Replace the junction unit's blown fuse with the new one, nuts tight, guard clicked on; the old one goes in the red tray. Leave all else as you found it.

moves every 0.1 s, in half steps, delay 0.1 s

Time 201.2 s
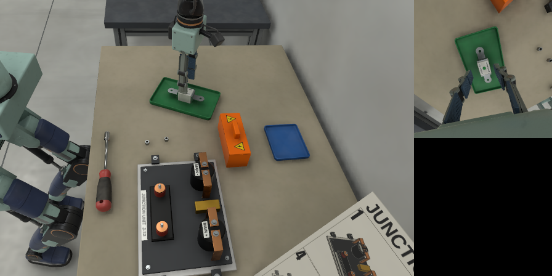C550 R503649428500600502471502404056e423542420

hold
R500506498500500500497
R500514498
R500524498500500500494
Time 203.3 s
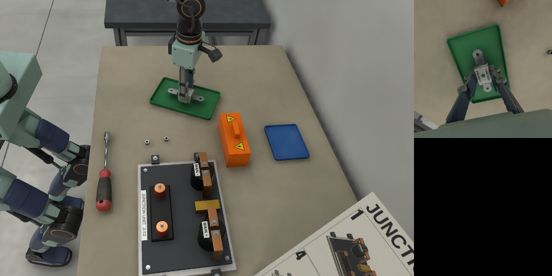C550 R503660427500600502472502404031e427545420

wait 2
R500492500
R500482500
R501470496500506500500
R499462494500510500500
R498456489500512500500
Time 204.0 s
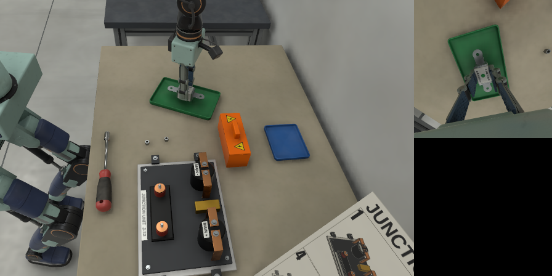C550 R502656426500600502470502405031e425544420

R498460481500512500500
R497466469500518500500
R495470454500526500500
R491472444501530502500
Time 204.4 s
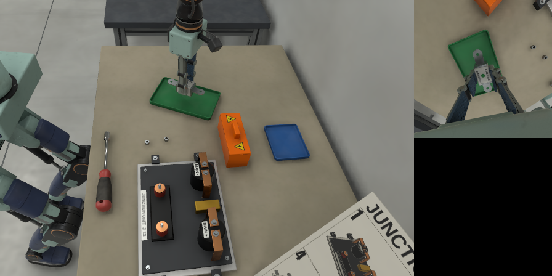C550 R502648422500600502460502408031e422541418

R491476440502532500500
R492478437500532500500
R491480432498530500500
R494486431498526500500e498498489
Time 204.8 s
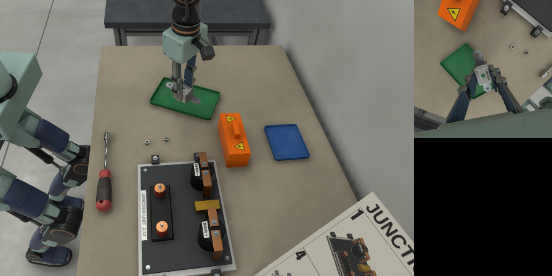C550 R500642407501600503437503422031e418538413

R493494424500522502500e503500488
R494496422500522502500
R492498420500522500500
R492500422498522500500
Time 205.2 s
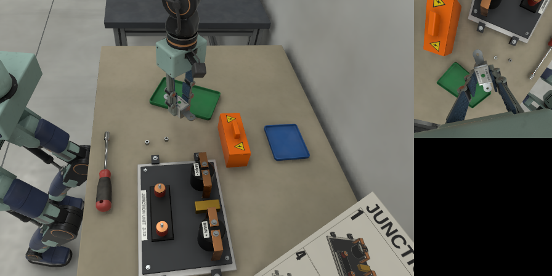C550 R499641390500600503424502435031e419538410

R492500420498522500500
R494500422500520500500
R494500422500522500500
R494500422498522500500
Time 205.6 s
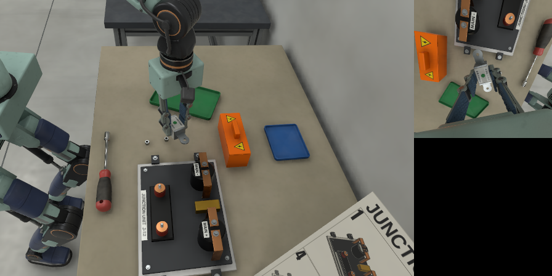C550 R497641375501600503416502446031e421539406

R490500420498522500500
R490500420500522500500
R490500420500522500500
R492500422500520498500
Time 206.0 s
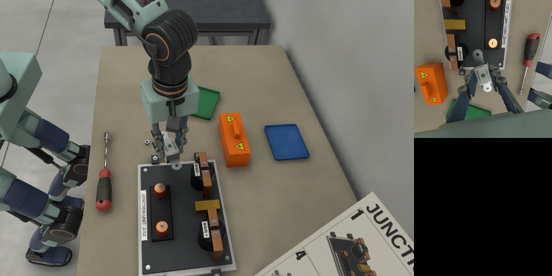C550 R495641358501600502408502462031e424541400

R492500422498520500500
R493504424498522500500
R494510437500522500500
R494518447500516500500
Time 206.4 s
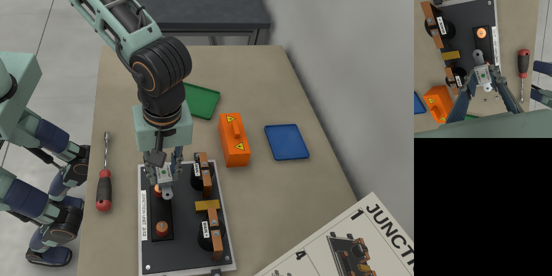C550 R494642339502600502402502479031e429546391

R497524462498510500500
R499528477498506500500
R500526490
R501516496
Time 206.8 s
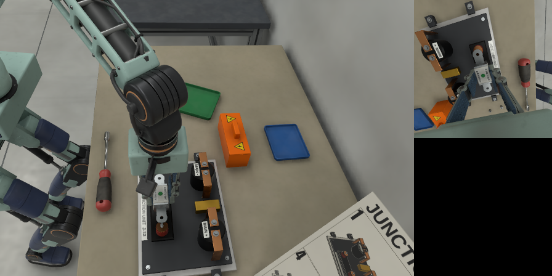C550 R493647332502600502401502486031e431549388

hold
R500498500
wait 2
R500502500
R500504498
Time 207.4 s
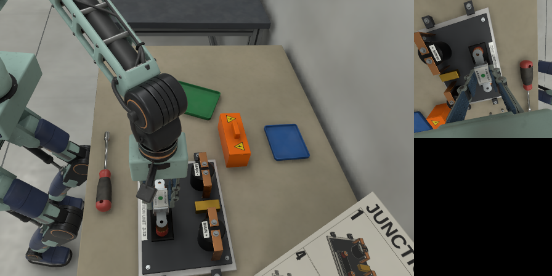C550 R493649331502600501401502486031e432550388

R500506498
R500506500
R500506502
R500506502
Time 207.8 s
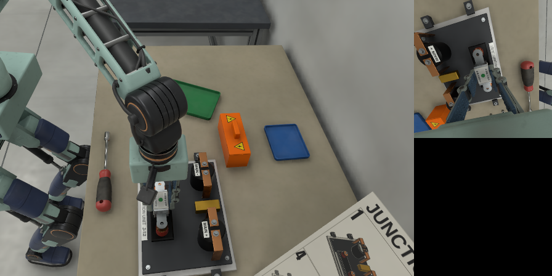C550 R493650331502600502401502486031e432550388

R500506500
R500506500
hold
hold
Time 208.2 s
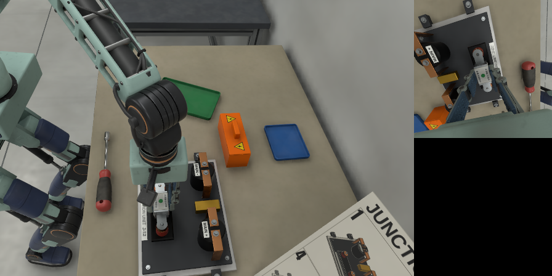C550 R493652331502600502401502486031e433551387

hold
R500502500
R500504500
R500506500
R500506500
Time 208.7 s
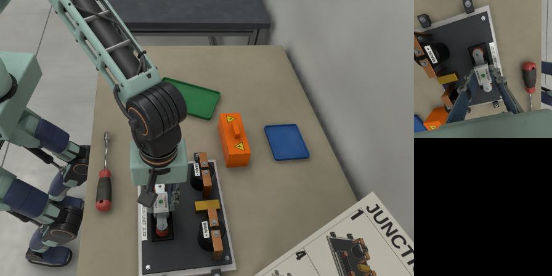C550 R493653331502600502401502486031e433551387

hold
hold
R500502500502500500515
hold
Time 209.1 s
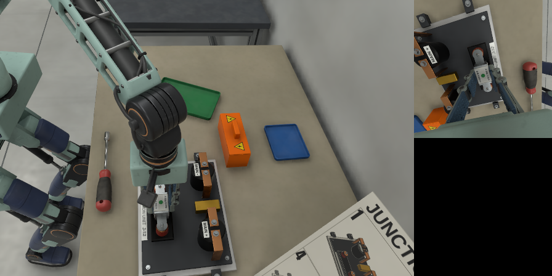C550 R493653331502600502401502486032e433551387

R500502500500500500500
hold
hold
hold
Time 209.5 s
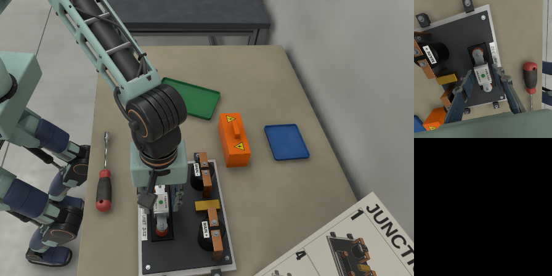C550 R493653331502600502401502486047e433551387

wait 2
R500488500
R498474500
R498462500
R500456502500498500500
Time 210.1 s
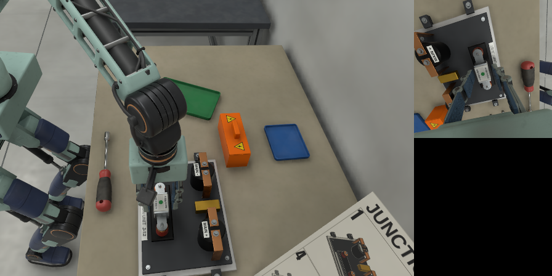C550 R493649331502600502401502486047e432550388

R499464514500484500500
R493476531500470500497
R491490539500464500500
R490496541500462500496
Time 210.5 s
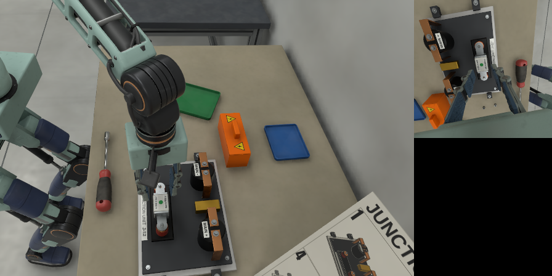C550 R492643336502600502404503471044e428547389

R488502542500462500500
R487506544500464500500
R486508544500464502500
R487508546502462500495
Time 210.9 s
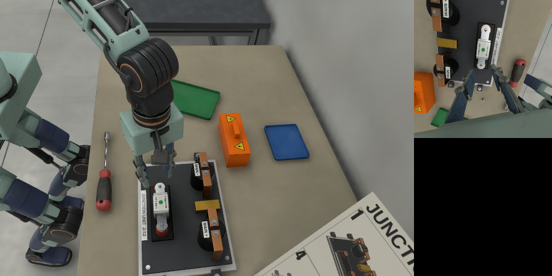C550 R489644346501600502418502443040e422541394

R487506546502462500500
R488506542500464500497
R487508544500464500500
R487508546500462500500
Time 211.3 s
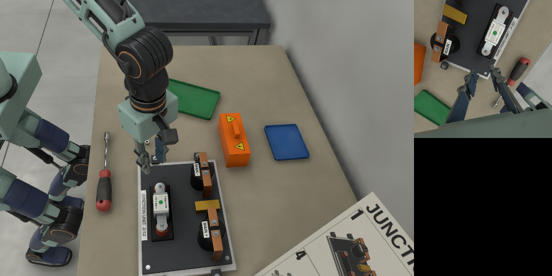C550 R486646356501600503438503422033e417537396

R486506544500462500497
R487506544500464500495
R487508544500464502500
R487508544500462502497
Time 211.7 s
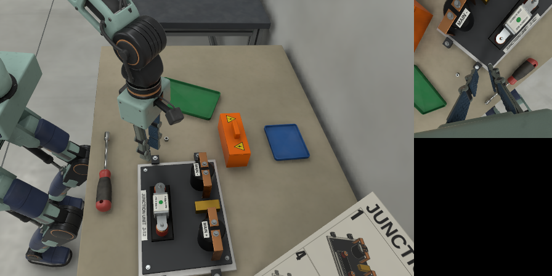C550 R483647366500600502463502407028e413535399

R486508544502462500500
R486508544502462500500
R488514542500462500500
R490522541500464500496
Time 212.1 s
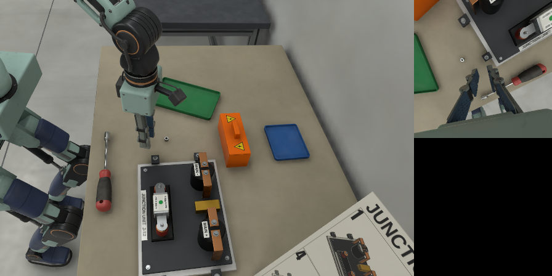C550 R480650376499600502491502400025e410533401

R492530535500464500500
R494538527500466500500
R496540518502480500500
R498536508
